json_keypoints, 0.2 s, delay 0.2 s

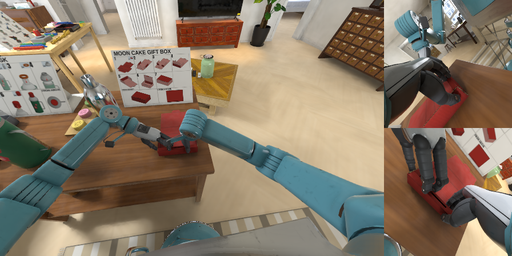R 459 -41 791, -27 -1 -96, 96 4 -27, 15, tips 15 38 123, 20 68 124, 4 68 124. L 472 64 810, -10 -32 -94, 30 89 -34, 52, tips 16 -13 124, 21 -80 126, 4 -80 125. Base. Camera 172 -13 1285, 63 -11 -77, -17 -99 0
{"right": {"points": [491.0, -39.7, 906.3, 441.9, -41.3, 795.5, 475.6, -39.9, 786.1], "thumb": [14.6, 37.8, 122.7], "index": [20.5, 68.0, 124.2], "middle": [4.4, 67.6, 124.3]}, "left": {"points": [483.8, 102.9, 922.9, 482.9, 96.6, 797.8, 461.2, 32.3, 821.9], "thumb": [15.6, -13.0, 124.5], "index": [21.0, -80.0, 125.5], "middle": [3.6, -80.0, 125.1]}, "base": [0.0, 0.0, 0.000]}

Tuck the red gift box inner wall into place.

{"right": {"points": [491.6, -40.0, 906.5, 449.4, -41.3, 793.7, 468.6, -40.5, 788.3], "thumb": [19.0, 64.1, 111.1], "index": [19.8, 48.4, 118.1], "middle": [4.6, 58.9, 121.9]}, "left": {"points": [485.3, 102.3, 919.5, 484.2, 97.3, 794.3, 462.5, 32.3, 818.0], "thumb": [14.8, -13.0, 124.5], "index": [20.7, -80.4, 125.5], "middle": [3.3, -80.5, 126.0]}}
